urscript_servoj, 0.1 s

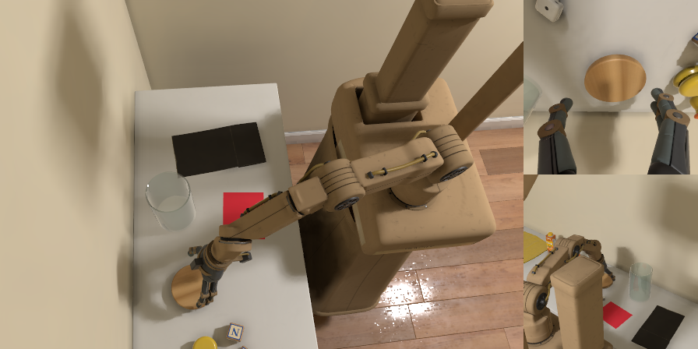R joints 76 75 52 -8 34 -95, 187 -490 866, 11 -38 -92, 98 18 4, 103, tips 0 -58 122, 10 58 123, -10 60 123. Torso joints 505. Camera 374 -426 1835, -40 10 -91, 11 99 6
servoj([1.3182, 1.3051, 0.9078, -0.1390, 0.6011, -1.6586])
rq_move(8)
set_thumb([0.000, -0.058, 0.122])
set_index([0.010, 0.058, 0.123])
set_middle([-0.010, 0.060, 0.123])
set_torso([0.505])

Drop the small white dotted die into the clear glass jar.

servoj([1.3324, 1.2643, 0.9349, -0.1843, 0.7225, -1.5859])
rq_move(46)
set_thumb([0.000, -0.050, 0.122])
set_index([0.010, 0.047, 0.123])
set_middle([-0.010, 0.048, 0.124])
